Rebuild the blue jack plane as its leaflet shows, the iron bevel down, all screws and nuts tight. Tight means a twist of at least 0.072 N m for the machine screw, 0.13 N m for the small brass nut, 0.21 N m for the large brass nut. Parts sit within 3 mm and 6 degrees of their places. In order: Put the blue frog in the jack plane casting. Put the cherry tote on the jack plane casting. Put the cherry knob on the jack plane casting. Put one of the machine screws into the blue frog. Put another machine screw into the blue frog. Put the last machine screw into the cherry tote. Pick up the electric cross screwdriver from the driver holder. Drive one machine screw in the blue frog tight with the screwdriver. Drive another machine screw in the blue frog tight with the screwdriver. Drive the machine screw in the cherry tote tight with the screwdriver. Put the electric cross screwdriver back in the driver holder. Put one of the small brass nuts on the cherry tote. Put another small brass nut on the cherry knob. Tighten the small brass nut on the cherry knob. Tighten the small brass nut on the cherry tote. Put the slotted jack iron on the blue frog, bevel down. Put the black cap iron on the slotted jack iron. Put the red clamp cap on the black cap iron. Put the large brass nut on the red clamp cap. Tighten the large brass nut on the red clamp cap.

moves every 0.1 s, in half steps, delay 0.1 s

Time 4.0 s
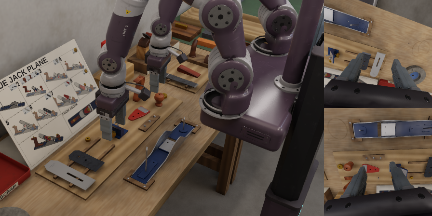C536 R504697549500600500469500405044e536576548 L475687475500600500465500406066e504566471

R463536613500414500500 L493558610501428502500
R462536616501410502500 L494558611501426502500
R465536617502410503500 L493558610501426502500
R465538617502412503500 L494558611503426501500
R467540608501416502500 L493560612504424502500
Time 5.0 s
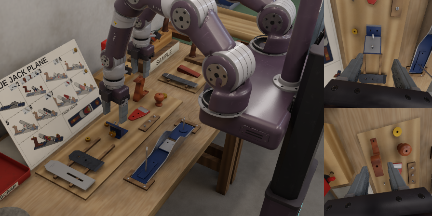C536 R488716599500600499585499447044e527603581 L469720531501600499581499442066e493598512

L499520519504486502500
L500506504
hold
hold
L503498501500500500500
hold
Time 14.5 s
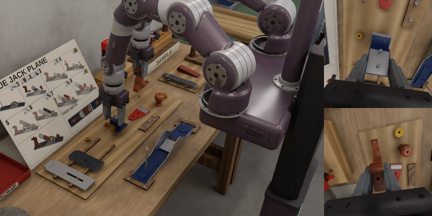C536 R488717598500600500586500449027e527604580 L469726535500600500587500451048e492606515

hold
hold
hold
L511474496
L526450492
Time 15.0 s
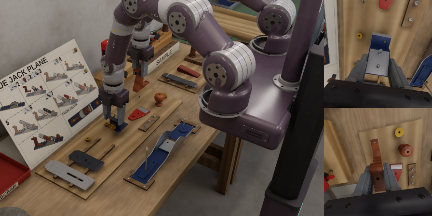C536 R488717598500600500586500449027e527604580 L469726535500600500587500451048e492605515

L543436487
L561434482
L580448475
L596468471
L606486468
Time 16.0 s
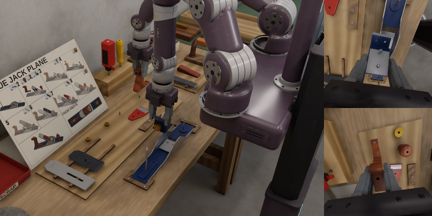C536 R488716598500600500586500449027e527604580 L510716522499600500587501450048e512588519

L528560489
L514552492
L507540496
L503528498
L502512499
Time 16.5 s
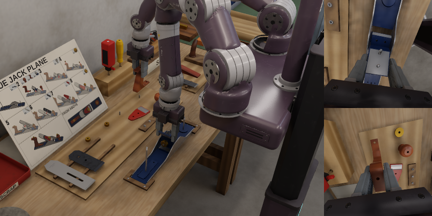C536 R488717598500600500586500449027e527604580 L515731521500600500587500450048e512603526

L501502497
hold
hold
L500498500
L501500502
L500502500
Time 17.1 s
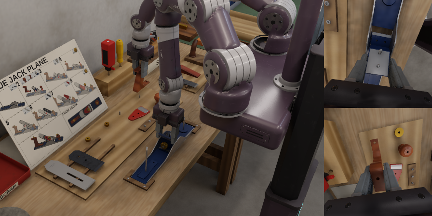C536 R488717598500600500586500449027e527604580 L515732521500600500587500450048e512606527

L502502499
hold
hold
L502498496
hold
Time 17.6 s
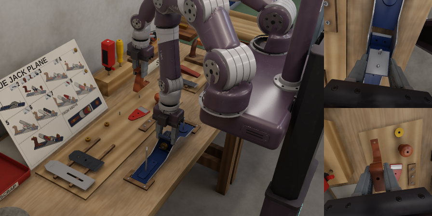C536 R488717598500600500586500449027e527604580 L515733521500600500587500450048e512607527

L503498498
L502500499
L501500497
L499498494
L499498494
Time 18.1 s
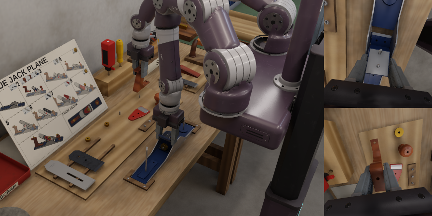C536 R488717598500600500586500449027e527604580 L515734521500600500587500450048e512607527

L499498494
hold
hold
hold
L501500497498500501515
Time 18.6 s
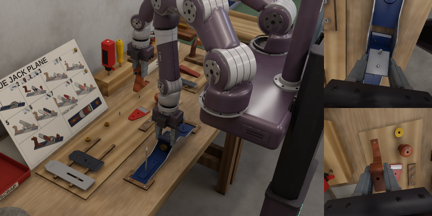C536 R488717598500600500586500449027e527604580 L515734520500600500587500450048e511607526

L501500497498500501510
hold
hold
R503494485
R505490460
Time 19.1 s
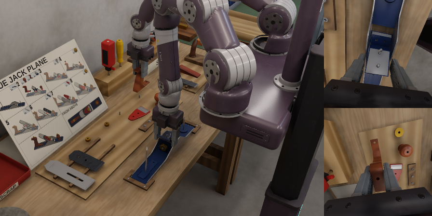C536 R488717598500600500586500449027e527604580 L515734520500600499587500450058e511608527

R508484429 L501492497
R511480402 L501480497
R514476386 L499464494502502499500
R515476381498498501500 L494450490502506499500
R514474379 L484442477500516500500
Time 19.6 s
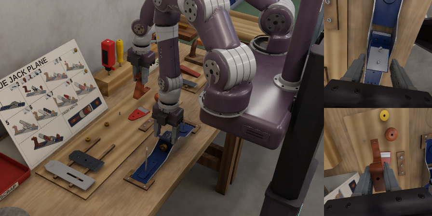C536 R490713578500600501586501449027e526597568 L514730520500600500586500450058e511603525

R516474378 L472440459498530501500
R518474377 L456442440500542500500
R516474378 L444450421500554500500
R515474376 L438462411498562501500
R513474377 L436472408497566499500
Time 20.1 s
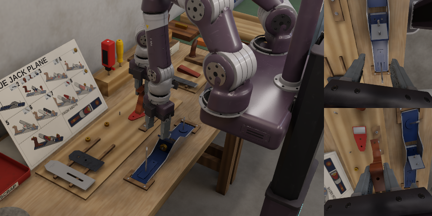C536 R493706546499600501586501450027e529588547 L504715507500600501566501425058e502588509

R516474378 L433482407497566499500
R516474378 L432492405498568501500
R517474380 L432496408498568501500
R515476381 L431494411498568501500
R515484393497498499500 L432490412499568503500
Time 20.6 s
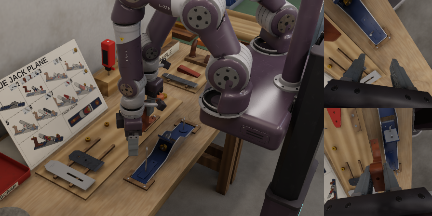C536 R496700513499600501586501450027e534585526 L486711482501600501510501401058e489584480

R512494412 L432486412498566501500e491498423
R509504439e503512464 L434482420498560501500e511500434
R507514468e493512476 L447482436501548502500
R505514488 L471490457498532501500
L487496482
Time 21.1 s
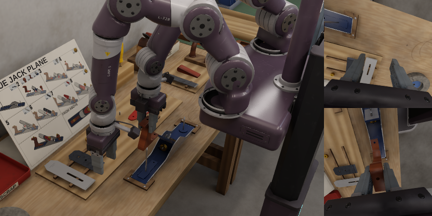C536 R498699492500600500587500450027e537588515 L469708460501600501455501411058e487583462

hold
hold
hold
L503498498
hold
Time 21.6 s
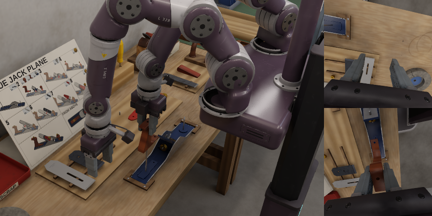C536 R498701492500600499587500450027e536589514 L467708458500600500450500413058e487584460

R503502501
R504506502
R504508502
R501506502
hold
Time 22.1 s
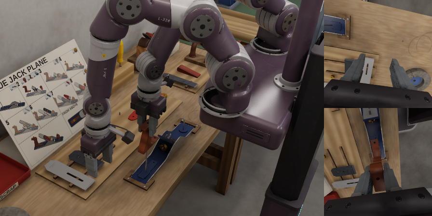C536 R498702492500600500587500450027e536589514 L467708457500600500450500413058e487584460

R503506501
hold
hold
R504500502
R504494502498500501500
R504490502
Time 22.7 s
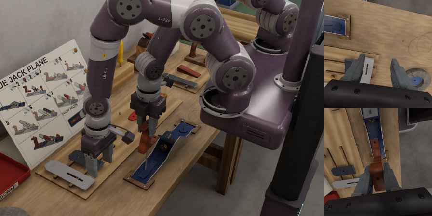C536 R498702492499600499587500450027e536590514 L467708457500600500450500413058e486584460

R504486502
R505490502
hold
hold
hold
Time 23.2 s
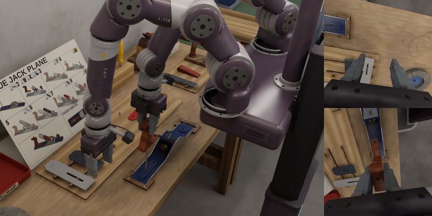C536 R498700492499600499587500450027e536588515 L467708457500600500450500413058e487584460

hold
hold
R504498502
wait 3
R503502501
R504504502498500501500
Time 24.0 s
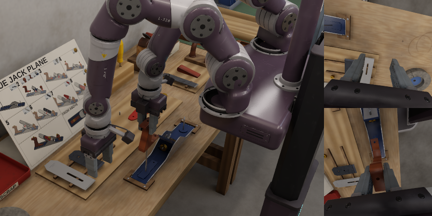C536 R498700492499600499587500450027e536588515 L467708457500600500450500413058e486584460

R504506502
R504506502
R503506501
R503506501
hold
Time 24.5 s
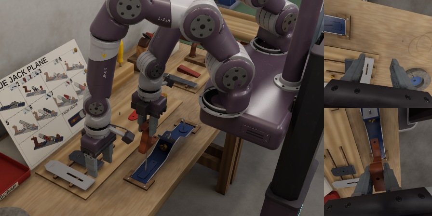C536 R499702492499600498587500450027e536589515 L467708457500600500450500413058e486584460

hold
hold
R503504501
R503510501
R501514502
R501516502
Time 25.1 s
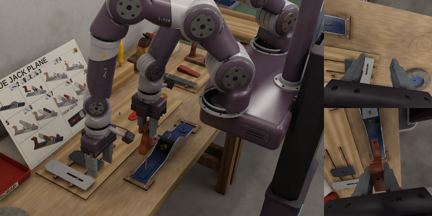C536 R499704492499600498587500450027e535591514 L467708457500600500450500413058e487584460

R503522501
R503528501499500503500
R503534501
R505540502
R503546501
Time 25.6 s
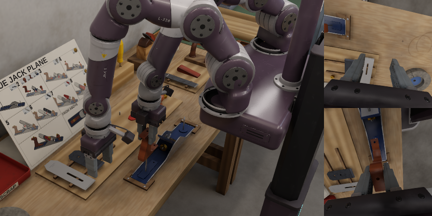C536 R498712492498600498587501450027e533596513 L467708457500600500450500413058e487584460

R503550501
R502548499
R503544501500502500500
R503530501499504503500
R501516502499504503500
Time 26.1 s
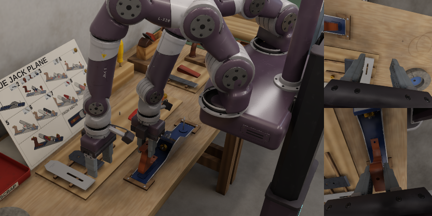C536 R498725492499600498587500450027e530607511 L467708457500600500450500413058e487584460

R503506501500500500500
R503502501500498500500
R503500501500496500500
R504500500499494498500
hold
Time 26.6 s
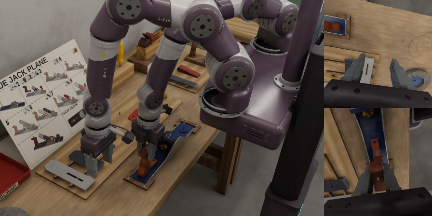C536 R498728492498600498587501450027e530610511 L467708457500600500450500413058e487584460

hold
R503498501500502500500
R503500501501504502500
hold
R503502501
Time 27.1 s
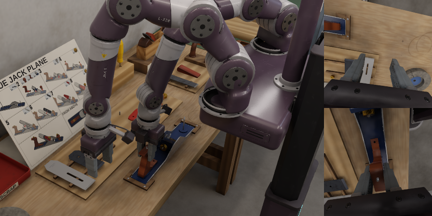C536 R498728492498600498587500450027e530610511 L467708457500600500450500413058e487584460

hold
hold
hold
R503498501500500500531
hold
hold
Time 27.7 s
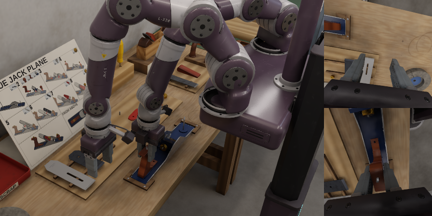C536 R498729492498600498587501450035e530611511 L467708457500600500450500413058e487584460

hold
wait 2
R504492502
R504480502
R502466503
R503452505
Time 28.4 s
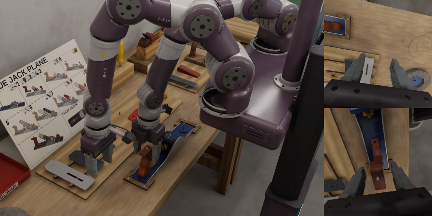C536 R498727492498600498587501450058e530609511 L467708457500600500450500413058e487584460

R505448518500506500500
R507456537500514500500
R509472564499524498500
R513490592499536498500
R513504608501542497500
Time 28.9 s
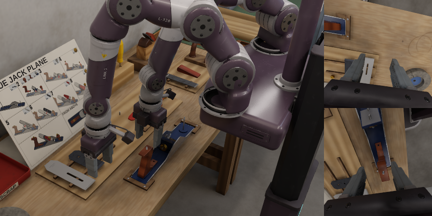C536 R499716500498600498581500441058e531597517 L467708457500600500450500413058e486584460

R514510614501546497500
R515512616502548499500
R514512618502546499500
R514514618502546499500
R514514618502546499500
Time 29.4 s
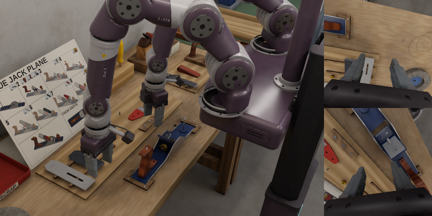C536 R503718531499600498550499413058e527595537 L467708457500600500450500413058e487584460

R515514620502546499500
R515514620502548499500
R517514619502548499500
R514514618502546499500
R513516612503544498500
